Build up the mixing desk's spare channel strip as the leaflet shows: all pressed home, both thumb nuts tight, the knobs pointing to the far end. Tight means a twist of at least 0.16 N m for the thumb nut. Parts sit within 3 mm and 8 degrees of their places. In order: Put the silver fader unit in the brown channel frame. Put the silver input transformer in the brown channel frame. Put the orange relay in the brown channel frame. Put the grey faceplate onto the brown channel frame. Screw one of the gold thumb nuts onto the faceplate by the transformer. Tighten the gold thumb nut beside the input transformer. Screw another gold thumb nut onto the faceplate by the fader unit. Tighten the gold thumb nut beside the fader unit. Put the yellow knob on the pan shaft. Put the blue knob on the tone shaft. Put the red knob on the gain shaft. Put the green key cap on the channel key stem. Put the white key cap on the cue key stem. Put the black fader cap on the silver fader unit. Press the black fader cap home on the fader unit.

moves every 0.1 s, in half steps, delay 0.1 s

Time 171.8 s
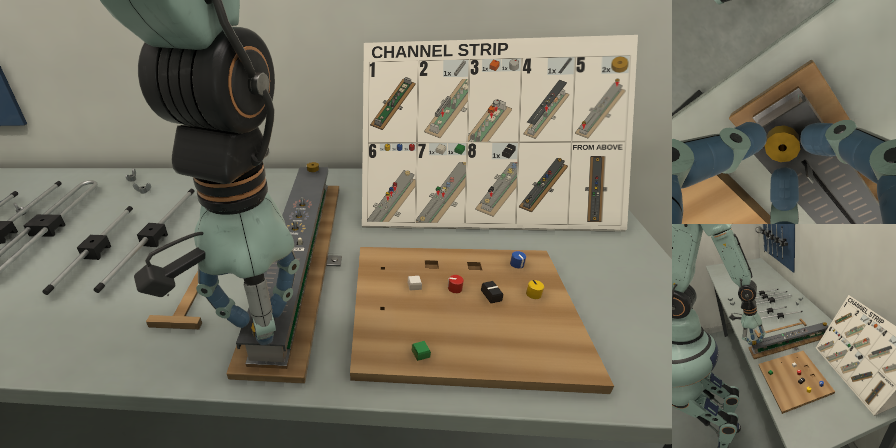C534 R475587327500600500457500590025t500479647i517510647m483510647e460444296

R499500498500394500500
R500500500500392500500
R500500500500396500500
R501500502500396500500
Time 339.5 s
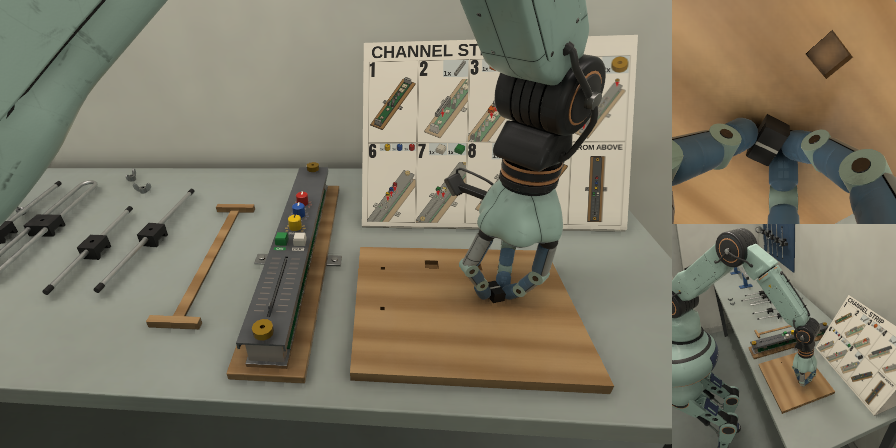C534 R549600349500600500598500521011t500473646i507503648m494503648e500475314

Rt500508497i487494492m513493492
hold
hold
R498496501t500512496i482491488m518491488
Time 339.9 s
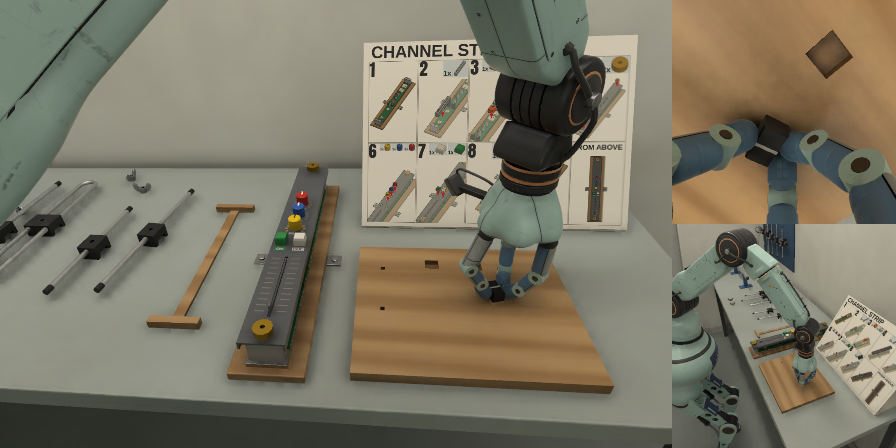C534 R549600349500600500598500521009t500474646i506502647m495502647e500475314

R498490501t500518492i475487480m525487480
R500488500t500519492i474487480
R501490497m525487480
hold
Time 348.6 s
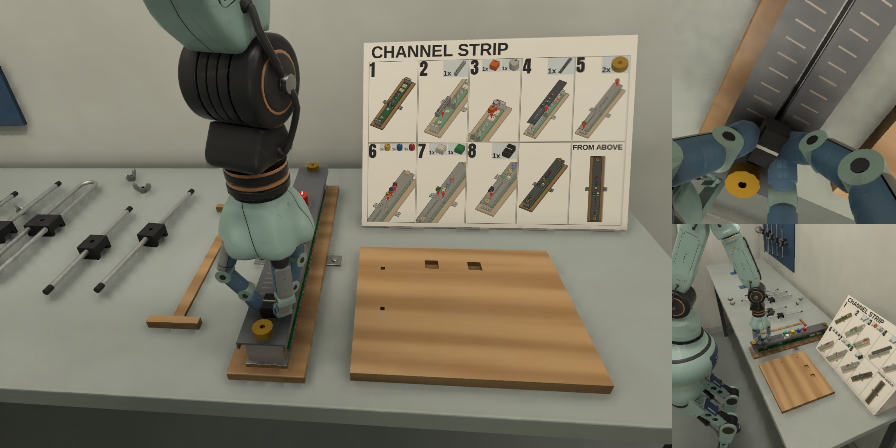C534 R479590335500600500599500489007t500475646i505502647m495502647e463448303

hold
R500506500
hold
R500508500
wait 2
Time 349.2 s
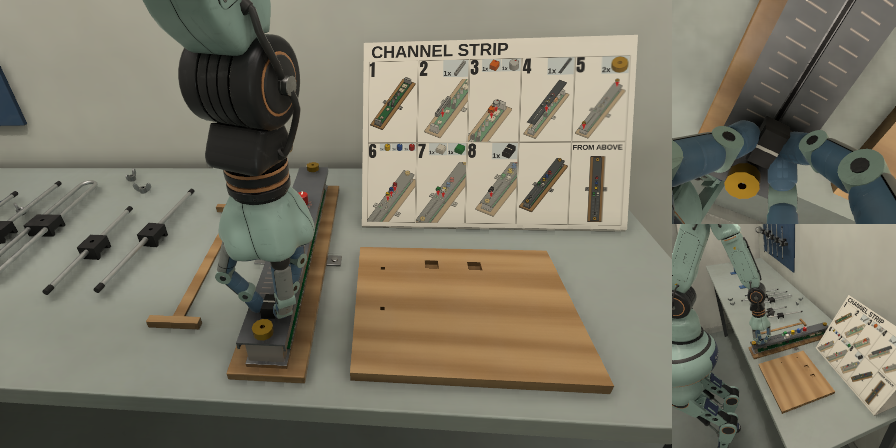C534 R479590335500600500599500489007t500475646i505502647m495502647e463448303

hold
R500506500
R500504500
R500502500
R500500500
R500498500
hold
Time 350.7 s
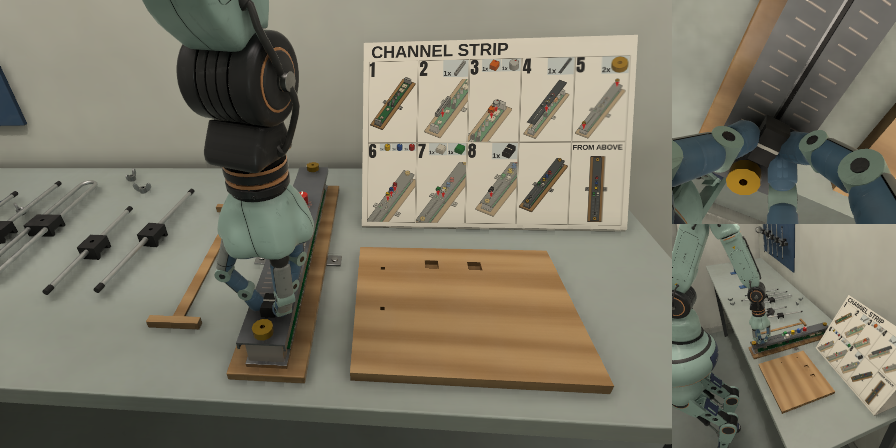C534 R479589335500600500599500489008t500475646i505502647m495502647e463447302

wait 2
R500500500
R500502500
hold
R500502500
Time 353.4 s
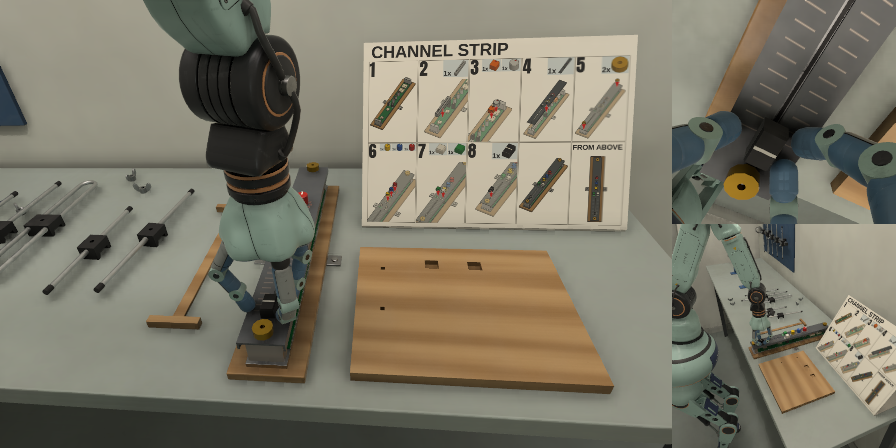C534 R479590335500600500599500489029t500464646i513507647m487508647e463448303

Ri500501500
Rm501500500
Ri500501499
hold
R500498500
R500492500i500500501
R497484499500502500500
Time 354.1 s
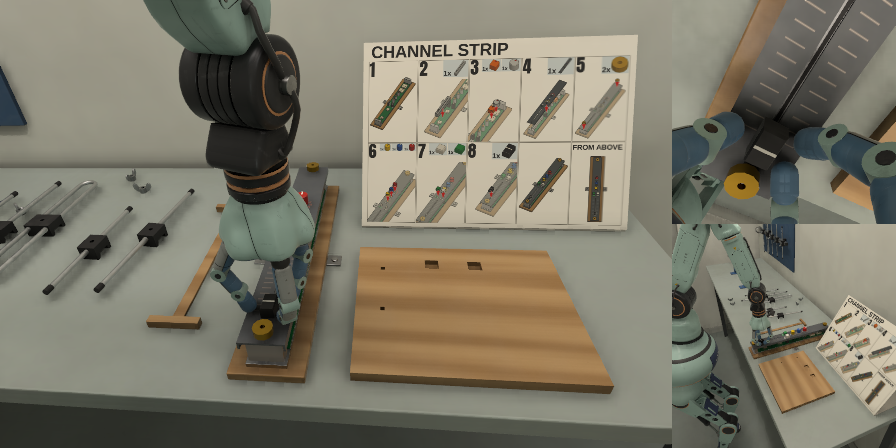C534 R479589335500600500599500489028t500465646i513508646m487508646e463448302

R498478501500510500500
R498476501500520500500
R497482502500526500500
R495490503500530500500
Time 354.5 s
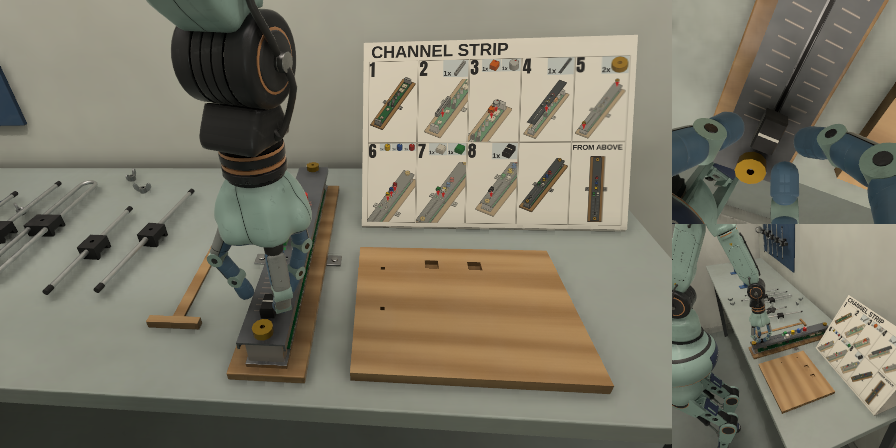C534 R478585335500600500597500476028t500465646i513508647m487508646e461445298

R496494505498530501500
R496496505498530501500
R497498502500532500500
R497498502500532500500
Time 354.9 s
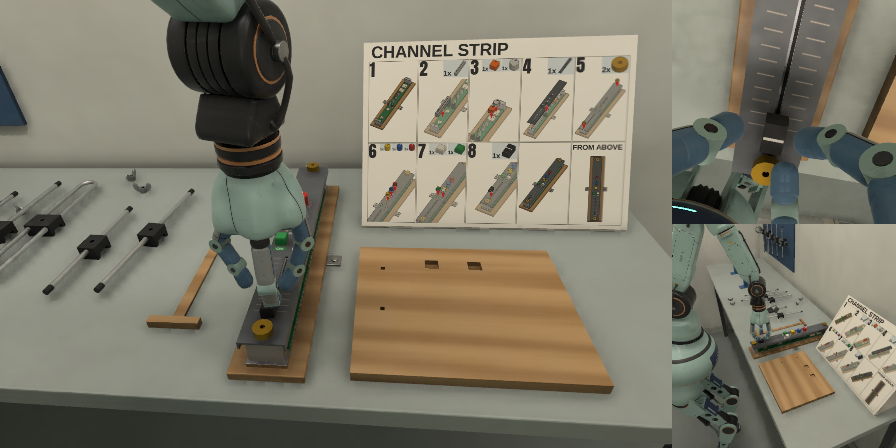C534 R477584336500600500590500457028t500465646i513508647m487508646e460445298

R497498502500532500500
R497498504500532500500
R496498505500530500500
R496498505500532500500
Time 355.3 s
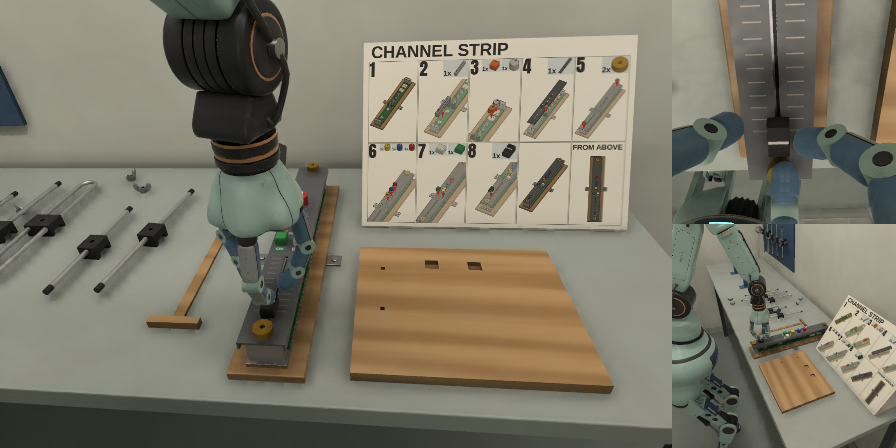C534 R477583337500600500575500434028t500465646i513508647m487508646e460445298

R495498503500532500500
R497496502500530500500
R497496502500530500500
R496498505500532500500
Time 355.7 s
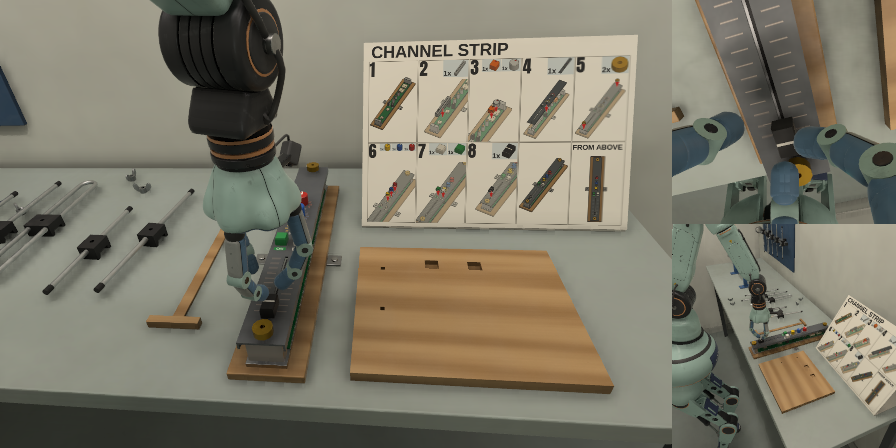C534 R476583337500600500560500420028t500465646i513508647m487508646e459445297

R496500505500528500500
R497500502500522500500
R498500501500514500500
R500498500500510500500
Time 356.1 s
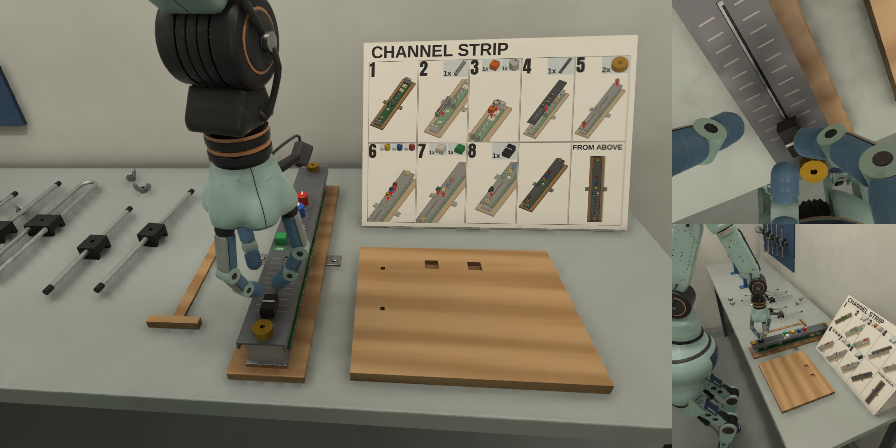C534 R475583338500600500544500410028t500465646i513508647m487508646e459445297

hold
R500500500
hold
hold
R501500502500494500500
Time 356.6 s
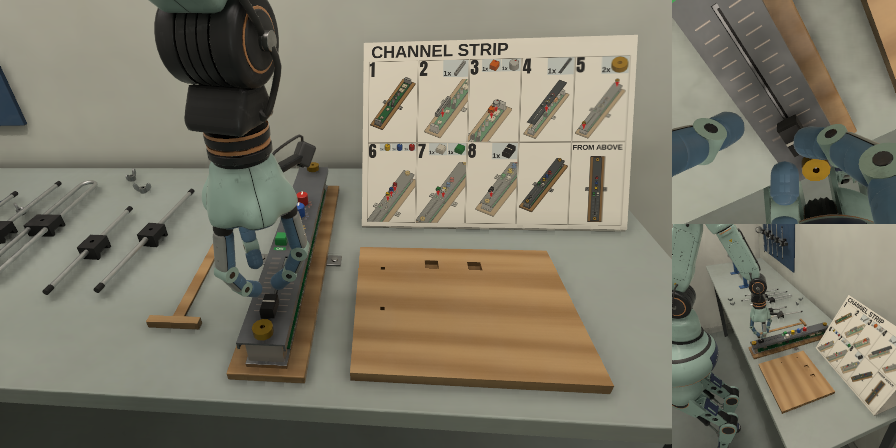C534 R475583338500600500541500409028t500465646i513508647m487508646e459445297

R501502502500486500500
R502504503500478500500
R503506505500472500500
R503506505500470500500
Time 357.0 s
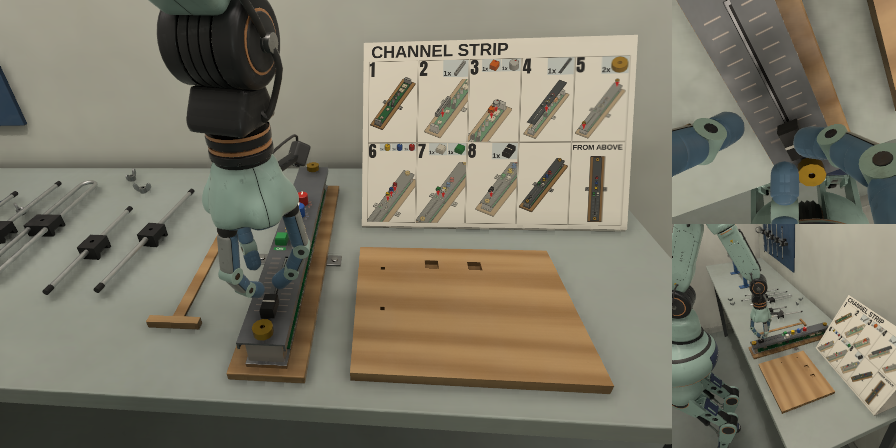C534 R475583339500600500554500416028t500465646i513508647m487508646e459445299

R503506505500470500500
R503506505500468500500
R502506503500468500500
R502504503500474500500
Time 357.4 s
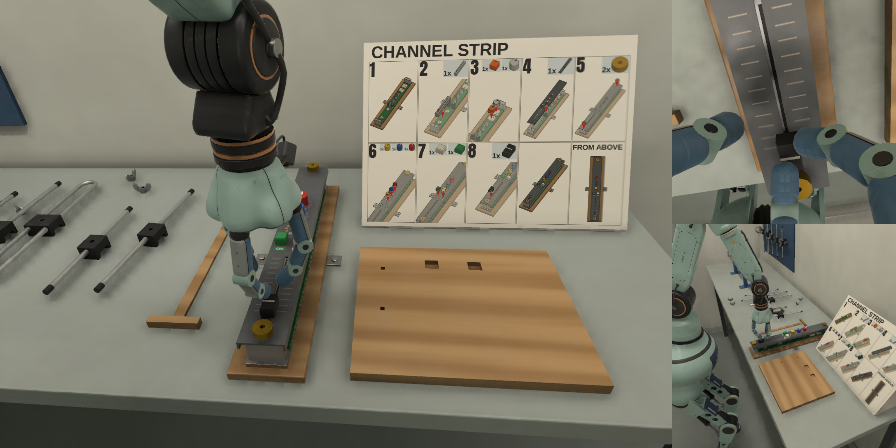C534 R476585340500600500572500431028t500465646i513508647m487508646e460446300

R504504503500478500500
R503504501500484500500
R500502500500490500500
hold
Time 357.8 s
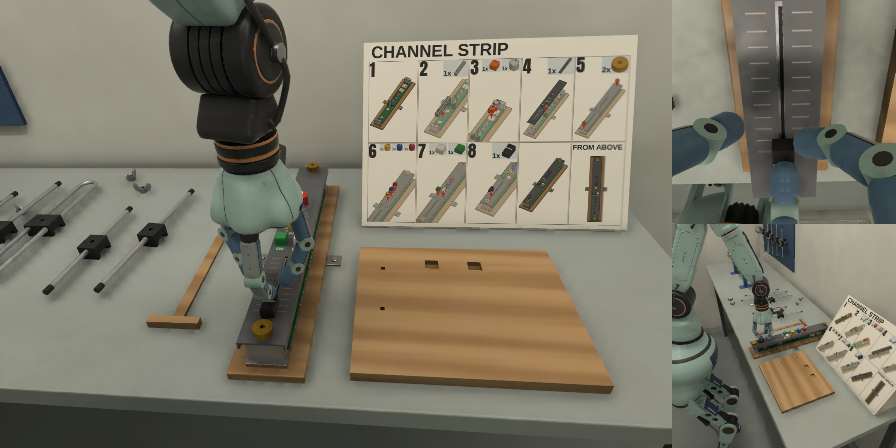C534 R476585340500600499580500441028t500465646i513508647m487508646e461447301

R500500500500498500500
hold
hold
R500502500
R499504498
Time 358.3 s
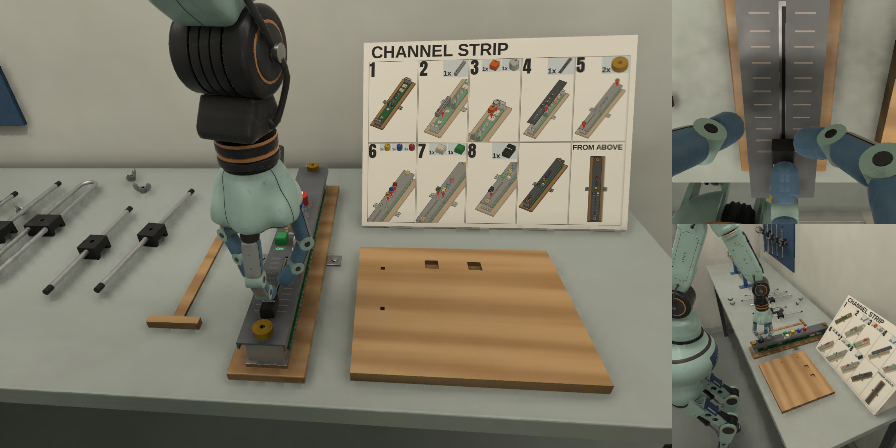C534 R476586340500600499581500441028t500465646i513508647m487508646e461447301

R499504498
R500504500
R500504500
R500504500
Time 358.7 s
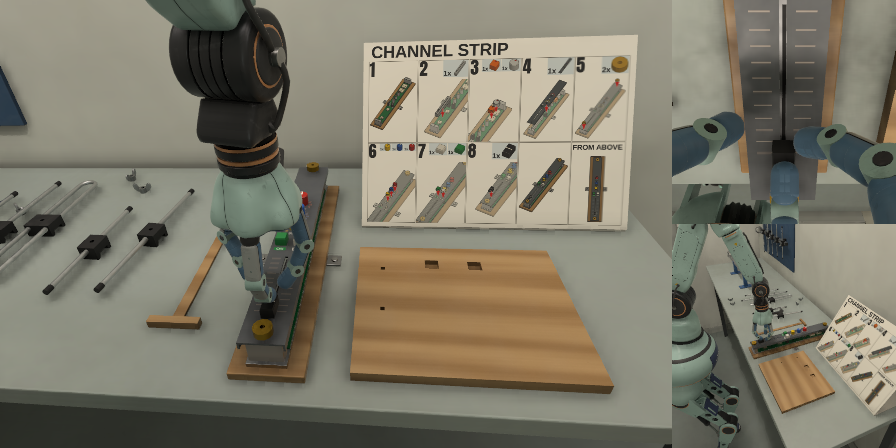C534 R476586340500600499581500441028t500465646i513508647m487508646e461447302

R500506500m500499500
R500506500m499499501
R500506500m498499502
R498508501m498498502
hold
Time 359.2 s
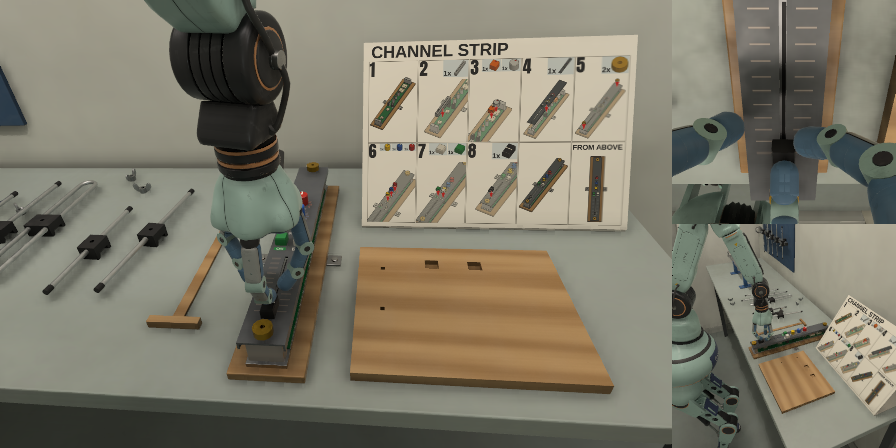C534 R476587340500600499581499441027t500465646i513508647m488507646e461447302

hold
Rm496498502
Rm494499503
Rm493499503
R501506502m492499503
R501504502m492499503
Rm491500503
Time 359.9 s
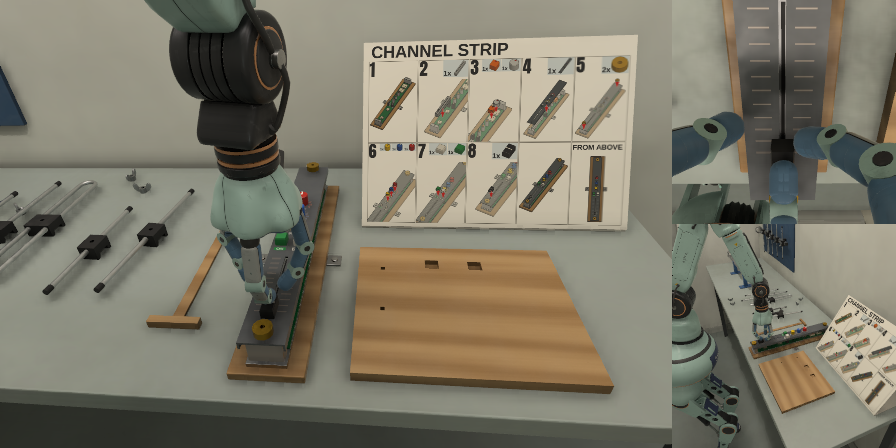C534 R476587340500600499581499441028t500465646i513508647m487507646e461447302

R498502501
R498500501m492501503
Rm494502503
R499500498m496503502
R499498498m499504502
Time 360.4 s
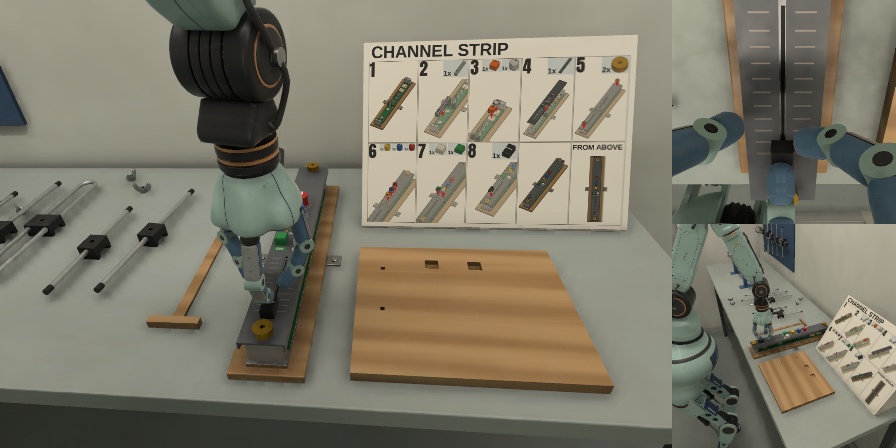C534 R476586340500600499581500441029t500465646i513508647m484507647e461447302

R500496500m501504501
Rm505503499
R500498500m507500497
Rm503497498
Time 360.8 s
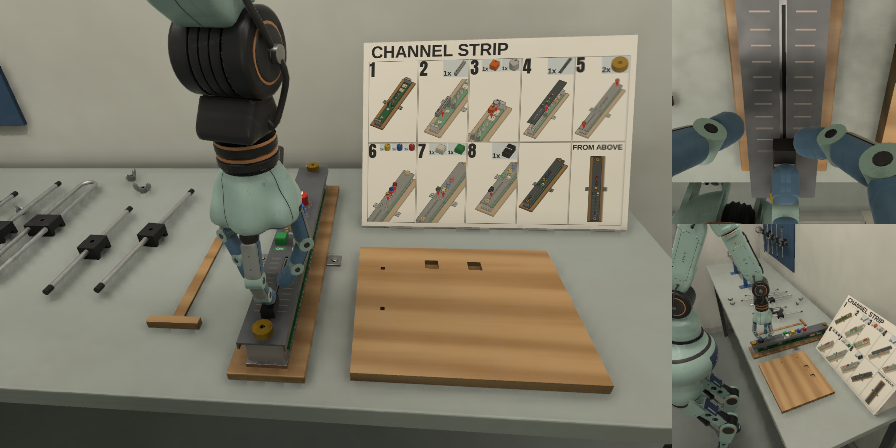C534 R476586340500600499581500441030t500465646i513508647m486511648e460447301

Rm500497499
Rm498498500
hold
hold
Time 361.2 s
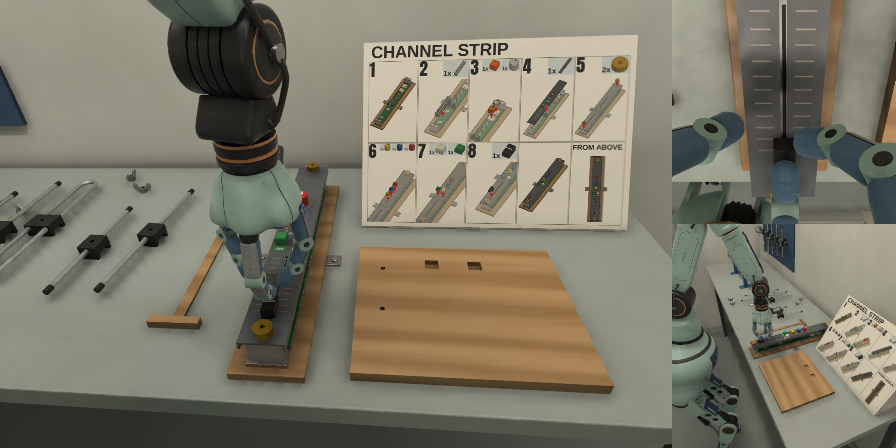C534 R476585340500600499581500441028t500465646i513508647m487508646e460447301

R498502501
R496504500
R496504500
R498504501
hold
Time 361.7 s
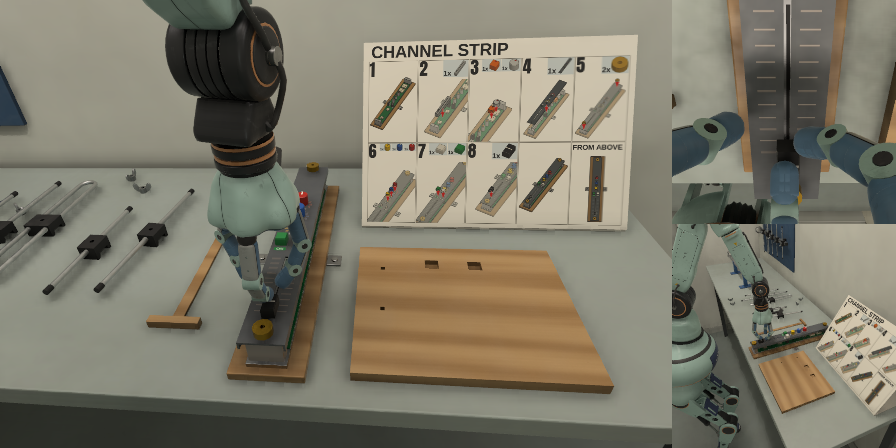C534 R476586340500600499581500441028t500465646i513508647m487508646e460447302

R501504502
Rm499500500
R499504503
R499506503m499499501
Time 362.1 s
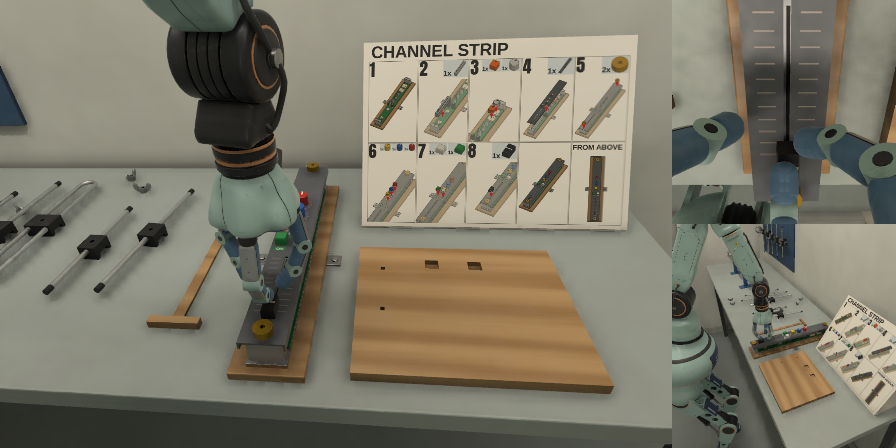C534 R476586340500600499581500441028t500465646i513508647m486508646e461447302

R500506504
R500508504m500498501
R500510504m501498501
R501510506m501497501
R501512506m502497501
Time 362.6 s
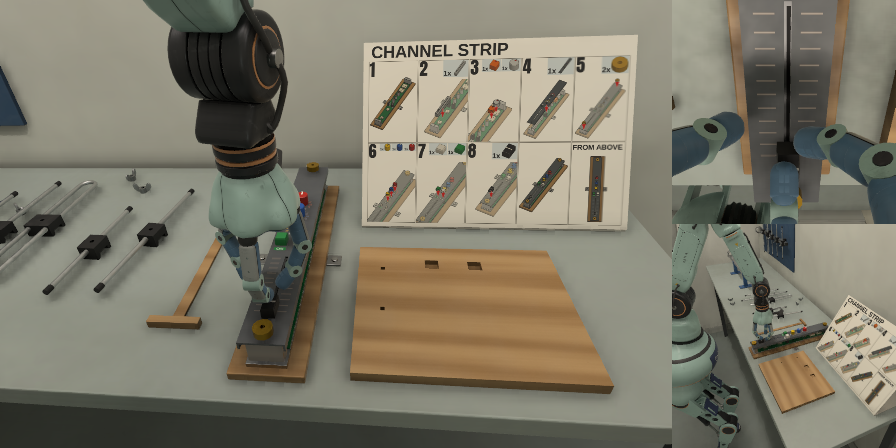C534 R476587340500600499581499441028t500465646i513508647m487508646e461447303

hold
R499512507m503497501
Rm503497501
hold
Rm502497501
Rm501497501
R502512508m500498501
R501510506m499498501
hold
R502508503m499499501
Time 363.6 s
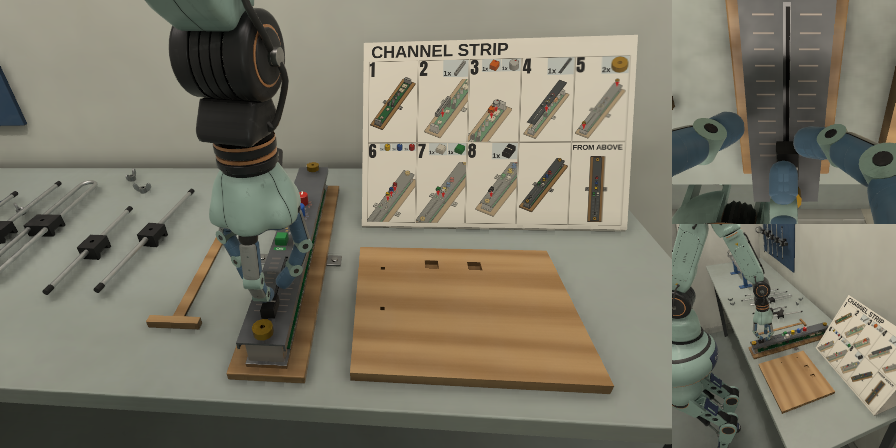C534 R476586340500600498581499441028t500465646i513508647m487507647e461447303

R501506502
hold
R500504500m500501501
R500502500
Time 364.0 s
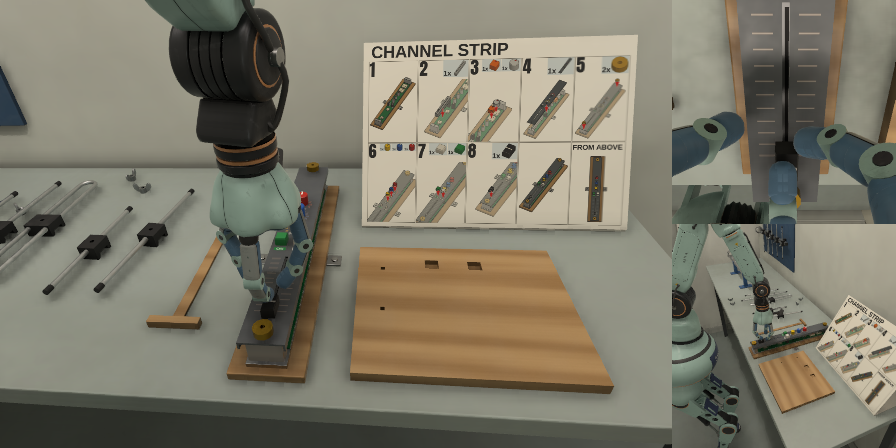C534 R476586340500600499581499441028t500465646i513508647m487507647e461447302

R500500500m500502501
R500498500m500503501
R499496498
R499496498m500501499
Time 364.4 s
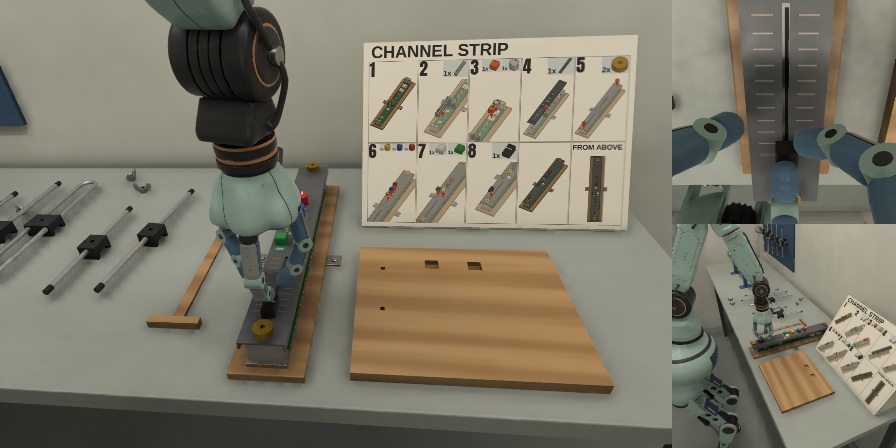C534 R476586340500600499581500441029t500465646i513508647m487509648e460447302

R499496498m500499499
R500496500
hold
Rm500499500
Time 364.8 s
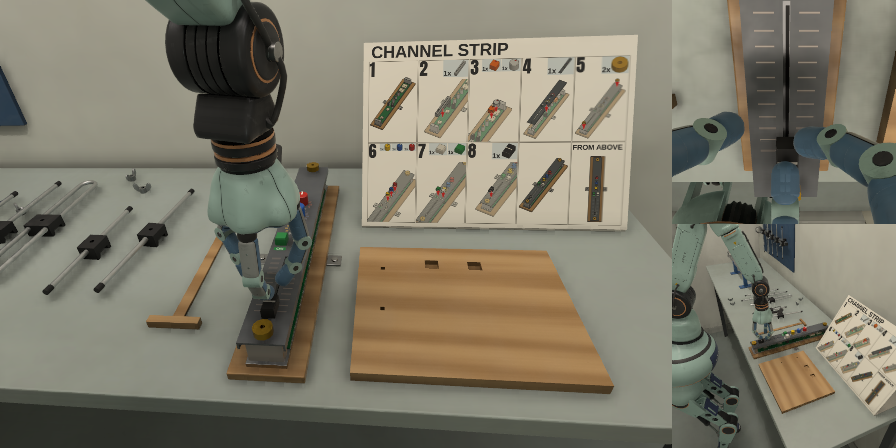C534 R476585340500600499581500441028t500465646i513508647m487509647e460446301

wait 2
R499486503
R497472504
R498466505
R500468504
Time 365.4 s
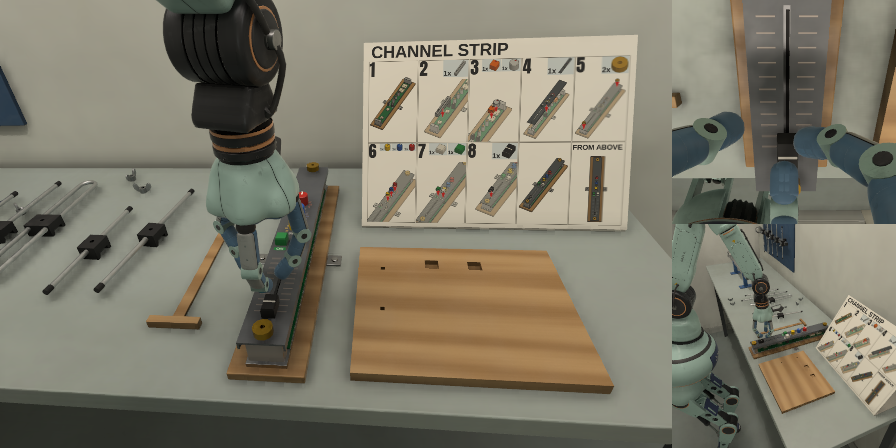C534 R475581341500600499581500441028t500465646i513508647m487508647e458444297

R499480503
hold
hold
hold
